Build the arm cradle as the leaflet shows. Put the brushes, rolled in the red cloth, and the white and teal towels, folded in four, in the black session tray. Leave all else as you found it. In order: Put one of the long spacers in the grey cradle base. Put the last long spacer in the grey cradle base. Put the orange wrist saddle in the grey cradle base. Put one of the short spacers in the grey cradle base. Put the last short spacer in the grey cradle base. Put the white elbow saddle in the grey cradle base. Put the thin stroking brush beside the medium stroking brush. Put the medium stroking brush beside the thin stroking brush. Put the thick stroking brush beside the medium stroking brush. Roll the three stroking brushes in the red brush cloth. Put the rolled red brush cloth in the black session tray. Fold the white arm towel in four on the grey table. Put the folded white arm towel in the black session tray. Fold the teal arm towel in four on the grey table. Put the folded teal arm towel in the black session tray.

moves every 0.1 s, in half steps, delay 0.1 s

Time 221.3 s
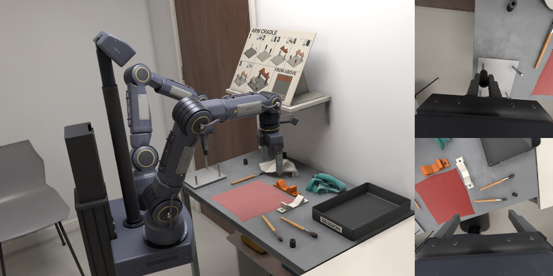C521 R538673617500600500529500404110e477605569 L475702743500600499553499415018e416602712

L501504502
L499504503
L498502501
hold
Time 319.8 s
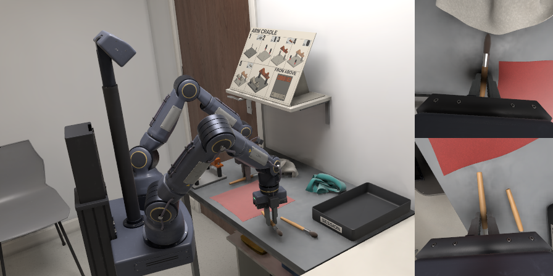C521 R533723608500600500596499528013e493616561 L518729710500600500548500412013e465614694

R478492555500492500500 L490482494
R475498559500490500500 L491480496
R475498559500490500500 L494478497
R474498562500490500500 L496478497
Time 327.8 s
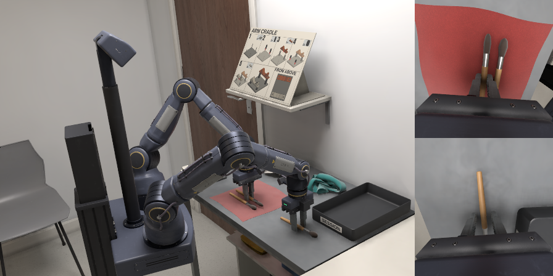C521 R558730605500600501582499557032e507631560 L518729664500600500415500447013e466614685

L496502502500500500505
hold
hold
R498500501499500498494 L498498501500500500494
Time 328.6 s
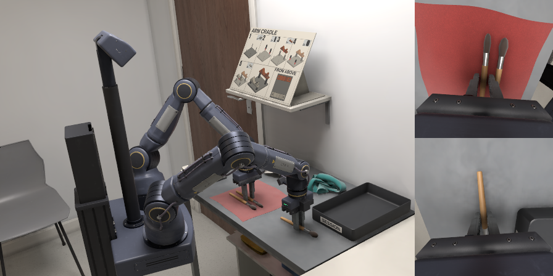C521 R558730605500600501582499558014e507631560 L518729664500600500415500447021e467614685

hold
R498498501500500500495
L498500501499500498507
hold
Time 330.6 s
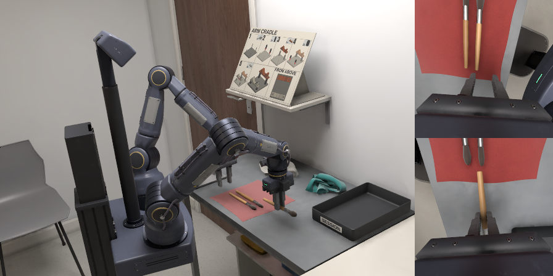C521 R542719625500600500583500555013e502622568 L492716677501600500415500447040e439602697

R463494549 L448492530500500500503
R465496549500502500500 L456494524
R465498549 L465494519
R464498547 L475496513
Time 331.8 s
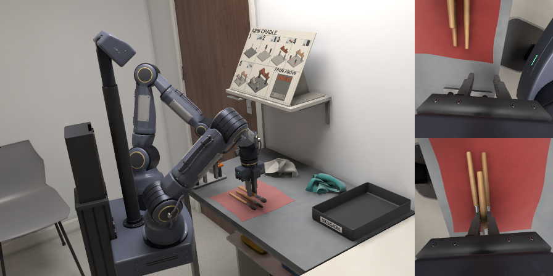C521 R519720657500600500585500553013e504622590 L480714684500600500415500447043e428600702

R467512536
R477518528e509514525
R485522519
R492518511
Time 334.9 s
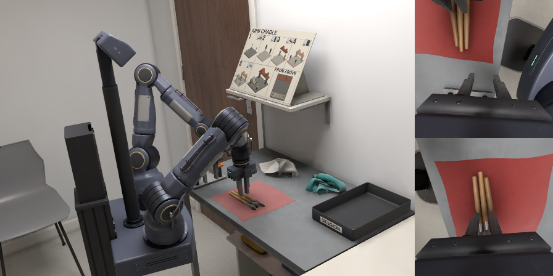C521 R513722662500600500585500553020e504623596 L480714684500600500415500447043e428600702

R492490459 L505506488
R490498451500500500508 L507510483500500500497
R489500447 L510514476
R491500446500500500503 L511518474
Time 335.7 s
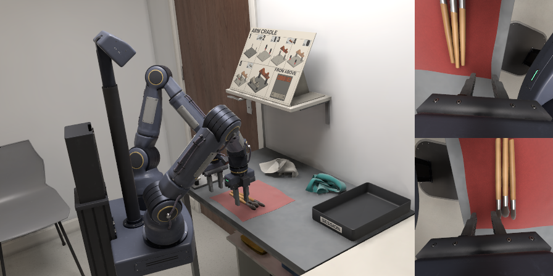C521 R510722641500600500585500553031e498616579 L486722674500600500415500447036e442602694

R494510472 L510516476
R497514486500500500505 L507510483
R499514494 L505506488
R498512496 L502504495500500500503
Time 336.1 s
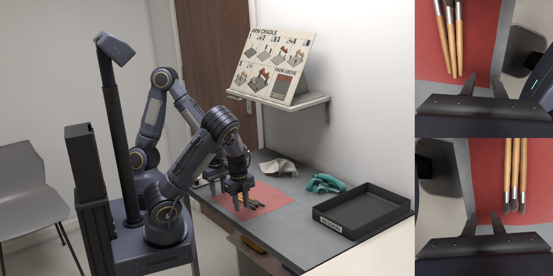C521 R509725636500600501585500553031e497616577 L488725670500600500415500447036e446603691

L501502497
R498500501500500500497
R498498501
L498498501500500500496
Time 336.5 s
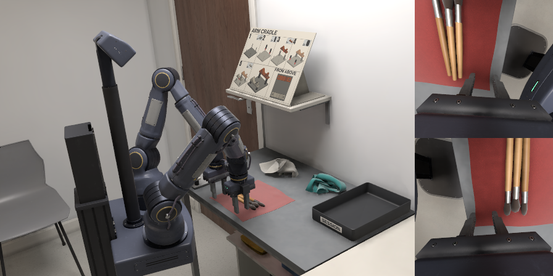C521 R509726636500600500585500553036e498616577 L488725669500600500415500447039e447603690

hold
hold
L497500499499500498505
hold
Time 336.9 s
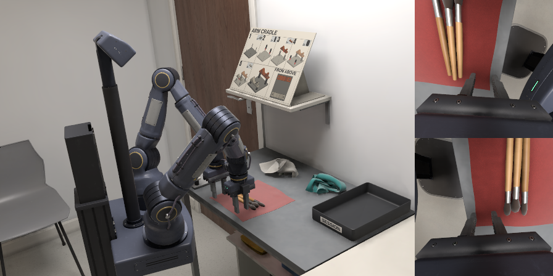C521 R509726636500600500585500553033e498616577 L488725669500600500415500447034e447603690

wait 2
R500500500 L500500500
R500504500 L500504500
R500506500 L501506502
R498510501 L501508502
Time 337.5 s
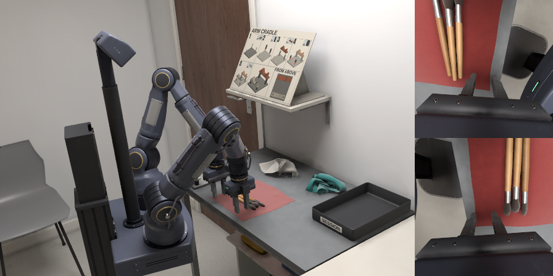C521 R509726636500600500585500553033e498617578 L488726669500600499415500447034e448604690

R498514501 L502512504
R498516501 L504516503
R499514498 L503514501
R499510498 L503512501
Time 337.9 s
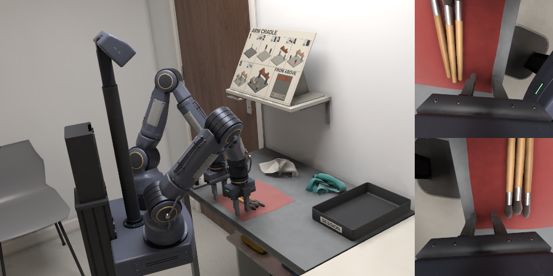C521 R509730636500600500585500553033e500618579 L489729670500600499415500447034e451605689

R500508500 L500508500
R500506500 L498504501
hold
hold
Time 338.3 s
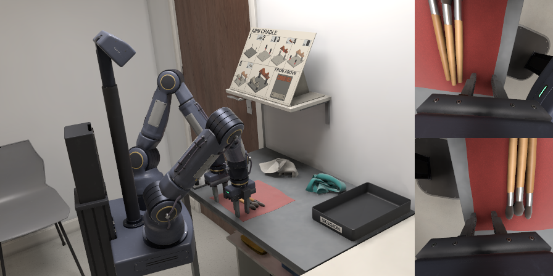C521 R509730636500600500585500553033e501618580 L490730670500600499415500447034e452605689

R501506502500500500494 L498502501500500500493
R502506504500500500490 L501502502500500500490
R502506504 L502502504
R503506501499500498490 L502502504
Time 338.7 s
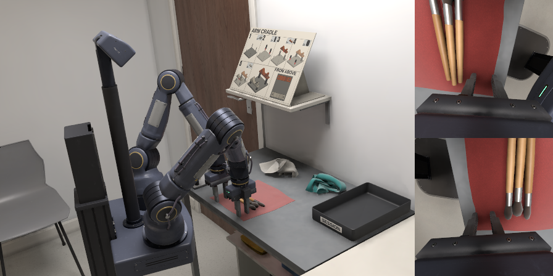C521 R510730637500600500585500553024e501619580 L490730670500600499415500447029e452606689

R503506501 L501502502502500499490
R503506501502500499495 L501502502502500499490
R504506503 L502502504
R503506501500500500494 L502502504500500500494
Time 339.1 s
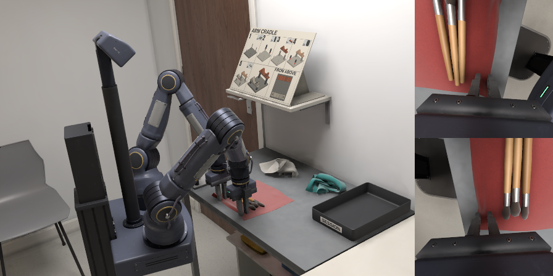C521 R511730637500600501585500553015e501619580 L491730671501600500415500447015e452606689

R503506501 L502504504
R503504501 L502504504501502502497
R503504501499500498495 L500504504
R503504501499500498495 L500502504500500500495
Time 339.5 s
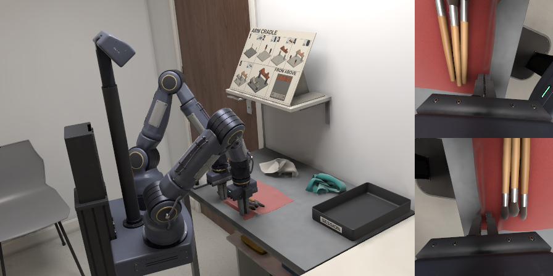C521 R511730638500600500585500553008e502619581 L492730671500600500415500447002e453606690

R504504500 L500502504
R504506500500500500500 L500504504
hold
hold
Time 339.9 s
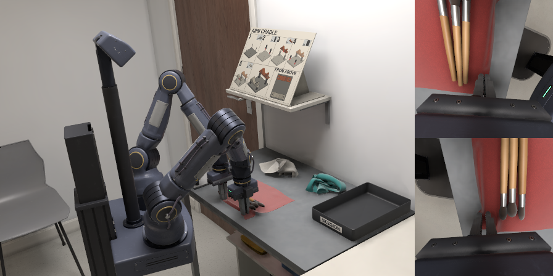C521 R512730638500600500585500553008e502620581 L492730671500600499415500447002e453606690

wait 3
R501504497
hold
R499502498 L498500501
R499498498 L498498501
R499496498 L498496501
R497492499 L496492500
R497492499 L496492500
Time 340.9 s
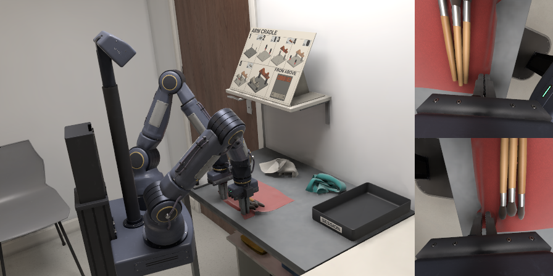C521 R512730638500600500585500553007e501619580 L492730672500600499415500447002e452606690

R499492498 L497494499
R500494500 L498496501
L498496501
hold
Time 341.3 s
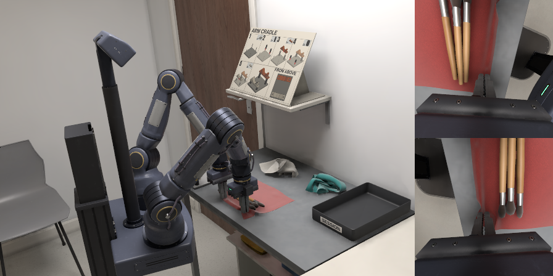C521 R512728638500600500585500553003e501619580 L492729672500600499415500447002e452606691

hold
hold
R497500499 L500498500
R498498501 L501494502
R502494504499500503500 L501490502499500503500
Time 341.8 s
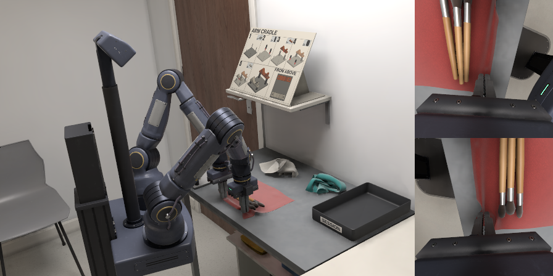C521 R512728638500600500585500553003e501619580 L492728672500600500415500447002e451605691

R506490503497500504500 L504488503497500504500
R509486504497500504495 L506486503497500504500
R508482507496500505500 L507482505497500506500
R509482509497500506500 L507482505495500507500
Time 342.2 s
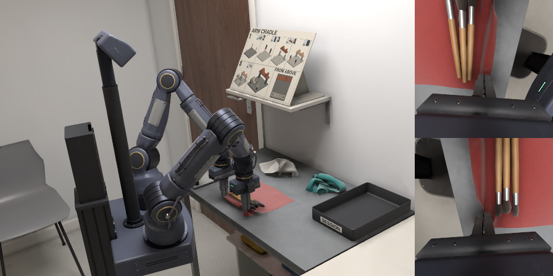C521 R514725639497600498585504553002e501619580 L494725673496600497415495447002e451605694

R510484510495500507500 L507482505495500507500
R511486508493500508500 L508484507496500509500
R513486507494500510500 L511488508494500510500
R515488508494500510500e520520507 L514490509492500511500
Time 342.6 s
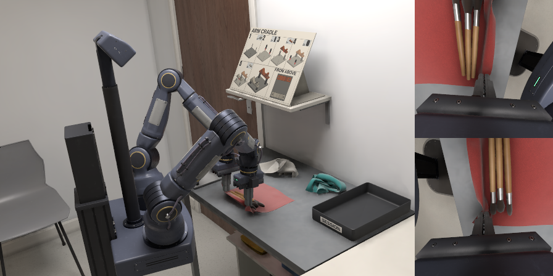C521 R517722641490599494584512553002e504622582 L496722674489599493416487447002e452607697

R514490509494500510500 L515490510492500511500
R516490509494500510500 L515492510494500510500
R515494510492500511500 L515494510494500510500
R515498510492500511500 L516496512494500510500
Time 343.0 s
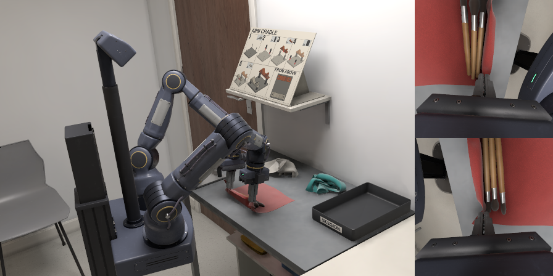C521 R521720644482598489583521552002e508626585 L500720676481598488417478448002e456609700

R515500510494500510500 L516500512494500510500
R517500511493500508500 L516500512494500510500
R517500511493500508500 L515500510493500508500
R514500509495500507500 L512500509495500507500
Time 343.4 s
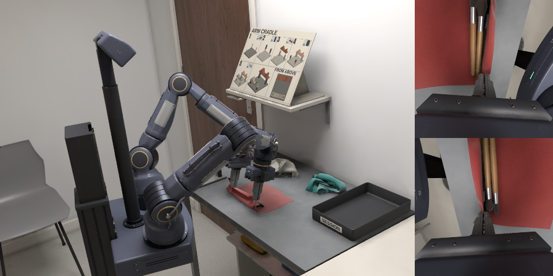C521 R525720646475595484581530551002e512631590 L504720679474595483419469450002e460613702

R510500506497500506500 L508500507498500505500
R505498504 L506500503499500503500
R502498504498500501500 L503500501499500503500
hold
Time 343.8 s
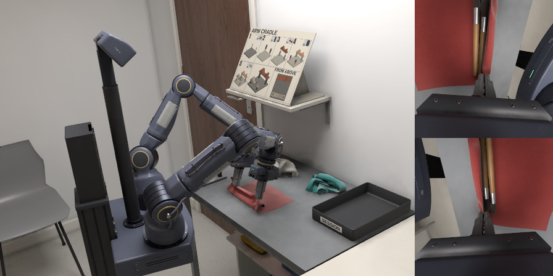C521 R526720647472594482580534550002e513633593 L506720680471594482420466450002e463615702

hold
R499498498
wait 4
R500500500499500503500 L500500500498500501500
R501500502 L503500501497500504500
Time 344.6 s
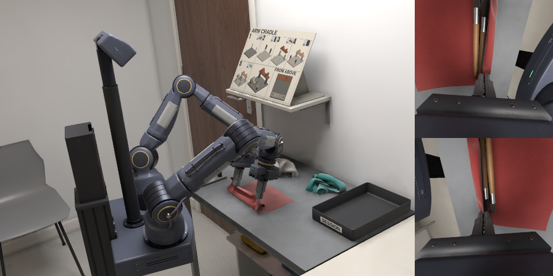C521 R527720647471594482580534550002e513634593 L506720680471594482420466450002e463615703

R502502504497500506500 L505500504497500506500
R504502503495500507500 L505500504495500507500
R507504505492500511500 L507502505492500511500
R511502508491500514500 L510504506491500514500
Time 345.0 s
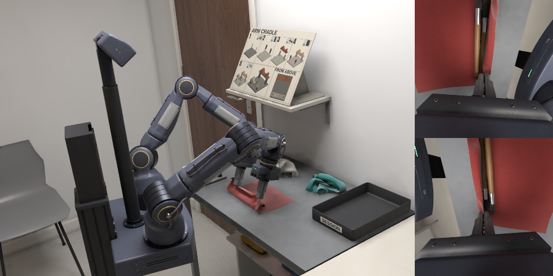C521 R528721648467592479578539549002e515638596 L507721681466592478422460451002e467619704

R514504509490500515500 L513506507490500515500
R511506508490500515500 L511506508490502515500
R508506507491500516500 L511506508491500516500
R510506506491500516500 L510506506491500516500
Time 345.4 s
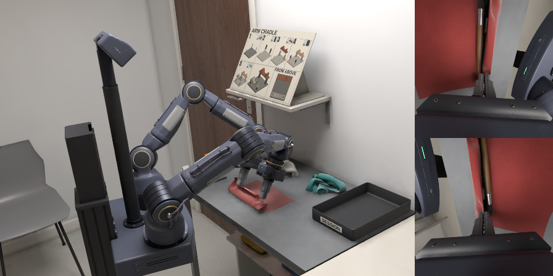C521 R531722650456586473572552545002e518646604 L510722683456585472427448455002e474626706

R510506506490500515500 L510508506491500514500
R508508507491500512500 L510508506491500514500
R507508505492500511500 L506508506492500511500
R505506502494500510500 L505506504494500510500
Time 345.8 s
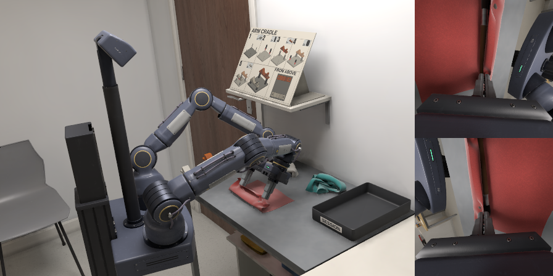C521 R533724652447578467566562541002e519656612 L513724684447578466434437459002e479634708

R503502501497500506500 L501502502497500506500
R500500500497500504500 L498500501497500504500
hold
hold
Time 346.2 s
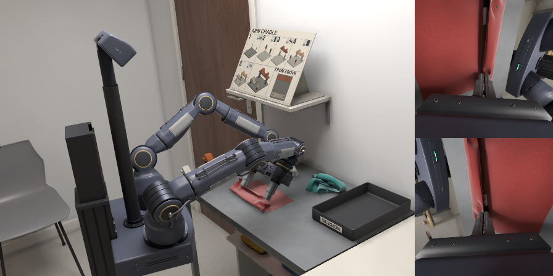C521 R534725652444575465563566540002e519659614 L513725685444574464437433461002e481637708

hold
hold
R499500498500500500514 L499498498500500500515
R499500498500500500513 L499498498500500500513
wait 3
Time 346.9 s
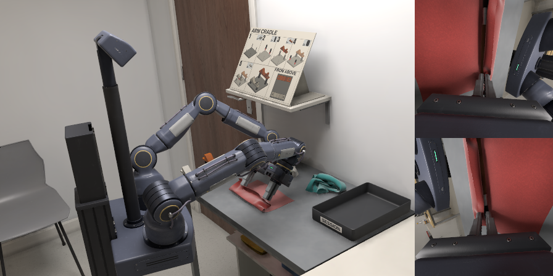C521 R534725652443575465563567539014e519659614 L513725685443574464437433461002e481637708

hold
R497498499
hold
hold
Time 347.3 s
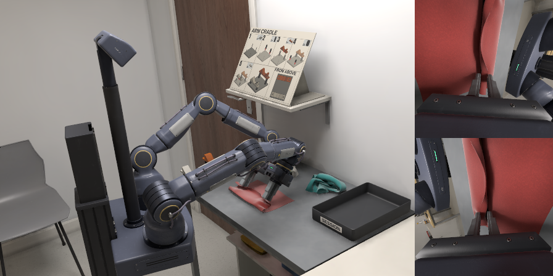C521 R534725652443575465563567539015e519659614 L513725685443574464437433461015e481637708

hold
L497500499500500500497
L498500501500500500496
R502496499 L501496502502500499500
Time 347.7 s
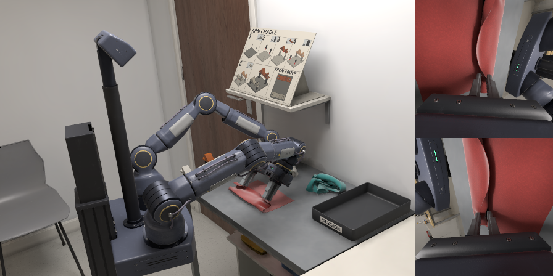C521 R534725652443575465563567539015e519659614 L513725685443574464437433461011e481637708

R504494500501500497500 L504494503502500499503
R506492503503500496500 L506492503503500496500
R510490506505500493500 L510490506505500493500
R515488508508500489500 L516488509507500487500
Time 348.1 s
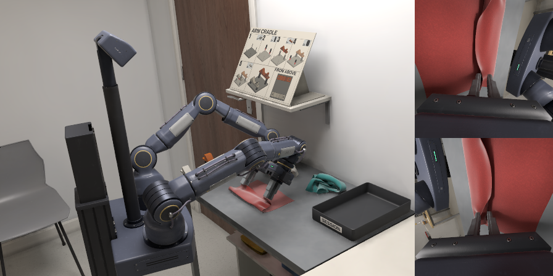C521 R536723653446577466565564541015e519658615 L515723686446577466435436459014e480636708

R521486509509500486500 L519488510509500484500
R521488509510500481500 L520488512513500482500
R518490508513500477506 L520488512514500479507
R519490510514500476500 L519490510514500476500
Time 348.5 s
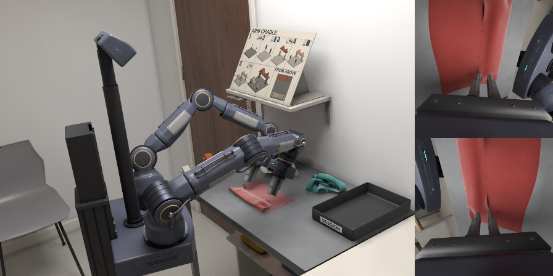C521 R541721655457586473573551545015e518652612 L520721689457586473427449454021e477631706

R518490513516500475513 L520490512514500476507
R520490512516500475500 L523492513514500476500
R523494513516500475508 L523494513514500476507
R524500514514500476500 L524498514516500475500
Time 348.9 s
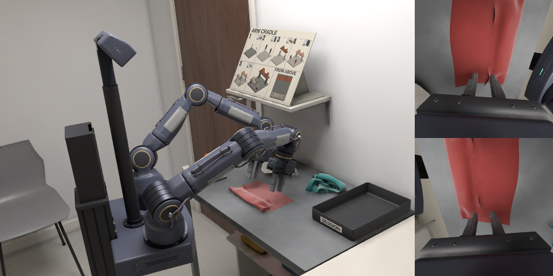C521 R546720658474595484581531550035e516644606 L525720691473595483420468450035e473624704

R525504514514500476507 L523502517516500475507
R526508515515500478500 L523506517514500476500
R525508516515500478500 L524508514513500477500
R521506514512500480500 L521508514512500480500
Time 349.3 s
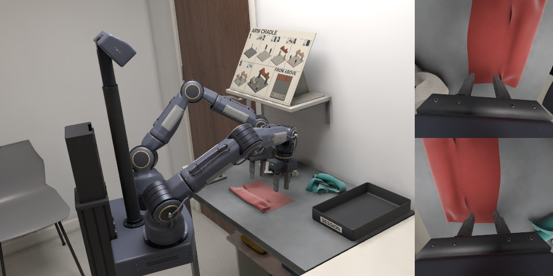C521 R552721662490599494584511553042e515640603 L531721695491599493416489447042e469621703

R519504510511500483500 L518506513512500484500
R512504505508500489500e503500489 L511502508508500489500
R507500501505500493500e504502491 L506502503503500494500
R501498502 L503500501503500496500
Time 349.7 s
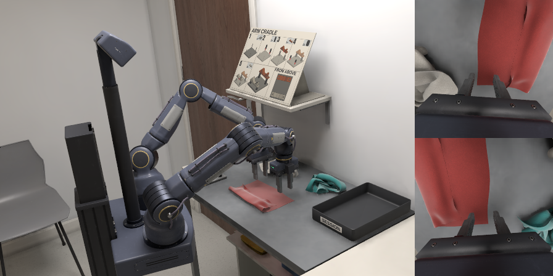C521 R555722664500600500585500553042e515639600 L534722697499600499415499447042e469619701

hold
hold
R496500497 L497500499
R495504496 L497502499
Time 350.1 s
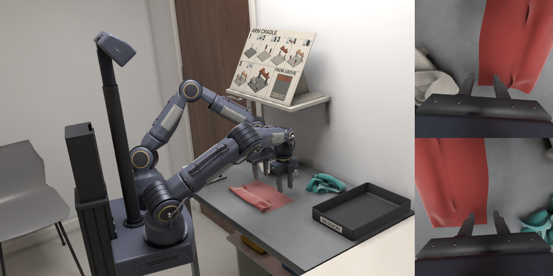C521 R555722664500600501585500553042e515639600 L534722697500600500415500447042e469619701

R493506495 L494508497
R491510496 L488512495
R488514495 L487514493
R485516492 L489516492
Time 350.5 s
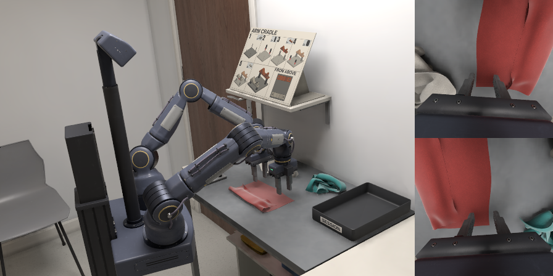C521 R553725663500600500585500553042e515639599 L532725696500600500415500447042e469619701

R486516491 L488518491
R488516495 L492516493
R492516498 L495516496
R495516498 L496514497
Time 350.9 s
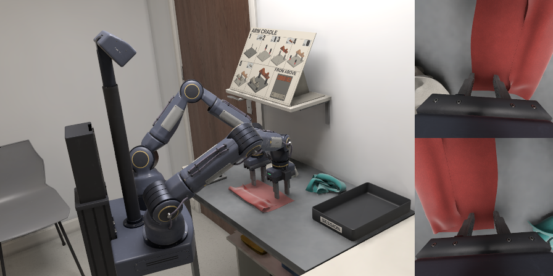C521 R551729662500600501585500553042e516639598 L531729695500600500415500447042e470620700

R497510499 L497508499
R498504501 L498504501
hold
hold
R496502497500500500493 L497502499500500500494
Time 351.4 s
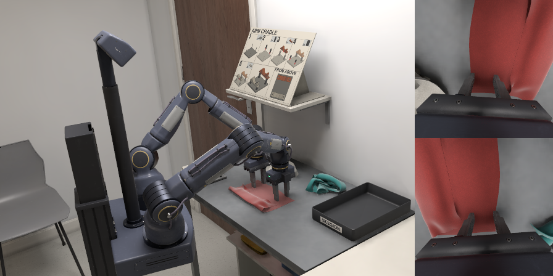C521 R551730662500600500585500553042e516640599 L531730695500600500415500447042e471621700

R496502497500500500490 L496502497500500500490
R496502497 L495500498e501500493
R496502497500500500490 L493500499500500500490
R494502497 L494500497500500500494
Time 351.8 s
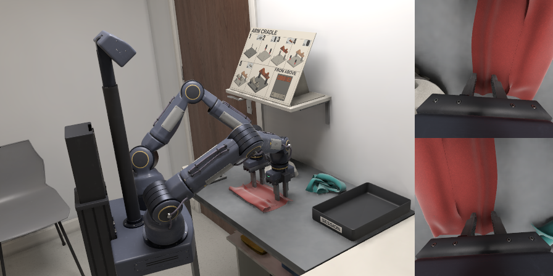C521 R550730661500600501585500553028e516639598 L530730695500600500415500447032e470620699

R493502495500500500493 L494500497500500500490
R493502495 L494500497
R494502497500500500496 L494500497500500500490
L495500498500500500490
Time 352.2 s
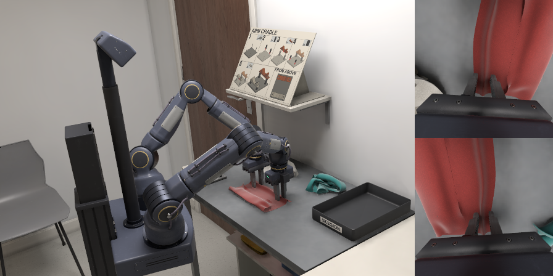C521 R549730661500600501585499553017e515639598 L529730694500600500415500447022e470620699

R495502496498500501495 L495502498500500500490
hold
R494502497500500500497 L496502497500500500497
R493504495 L495500496
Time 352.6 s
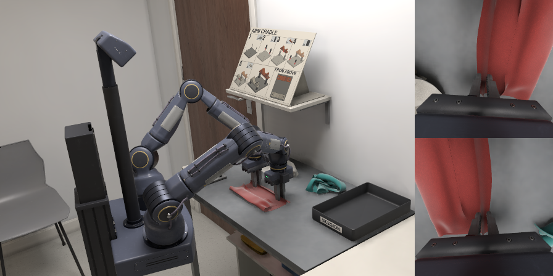C521 R549730661500600501585500553009e515638598 L529730694501600500415501447008e470620699

R494504494500500500497 L494500497498500501497
R494504494
R495504496 L497500499
R494504494 L495500498
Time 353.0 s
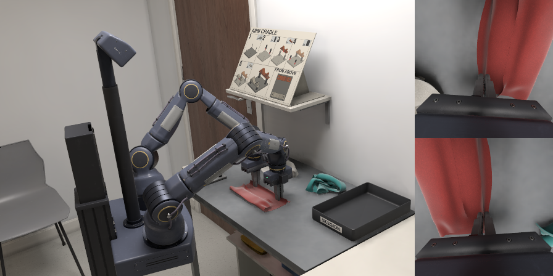C521 R548730660500600501585499553004e515638597 L528730693500600499415500447002e469620699

R494504494498500501495 L494500497
L495500498
hold
R496504497500500500500
hold
